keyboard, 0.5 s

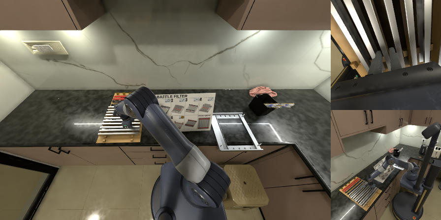R -266 745 429, 0 100 0, -2 0 100, 19. Base. Head 0 52. Camera 786, 0 78 62, 100 0 0

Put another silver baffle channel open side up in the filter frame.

> r1 w1 x19
